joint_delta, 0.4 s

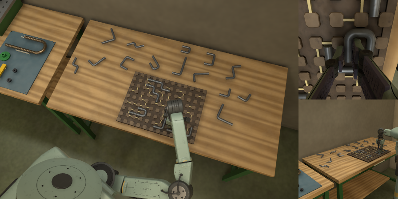R joints 66 104 -76 110 -72 98 116, 667 -68 30, 0 0 -100, -94 -35 0, 13. Torso joints 580. Base. Camera 295 -263 1332, 29 27 -92, 63 -78 -3

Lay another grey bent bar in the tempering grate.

R500500500500500500500515
